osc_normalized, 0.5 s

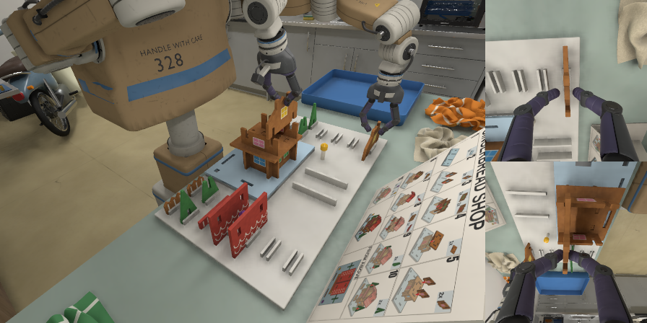R 339 83 242, -1 33 -94, -100 0 1, 1, tips 0 -10 145, 0 8 145. L 522 330 90, 0 0 -100, 100 0 0, 20, tips 0 19 146, 0 -18 146. Base. Camera 654 -454 528, -52 60 -61, 78 62 -7

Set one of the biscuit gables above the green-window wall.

[-0.002, 0.001, -0.119, 0.000, 0.000, 0.000, 1.00, 0.000, 0.000, 0.000, 0.000, 0.000, 0.000, 0.000, 0.000, 0.000, 0.000, 0.000, 0.000, 0.68, 0.000, 0.000, 0.000, 0.000, 0.000, 0.000, 0.000, 0.000, 0.000]
